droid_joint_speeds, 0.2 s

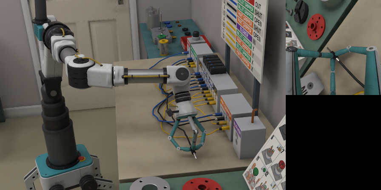R joints 92 97 -88 75 -123 81 83, 344 -870 22, -11 -56 -82, 16 81 -57, 9, tips 0 -7 163, 13 5 166, -12 4 166. Torso joints 255. Base. Camera -253 -1905 877, 33 83 -45, 91 -40 -6

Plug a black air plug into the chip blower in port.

[0.00, 0.00, 0.00, 0.00, 0.00, 0.00, 0.00, 1.00, 0.000, 0.000, 0.000, 0.005, 0.000, 0.005, 0.000, 0.009, 0.000, 0.000, 0.000, 0.000, 0.00]
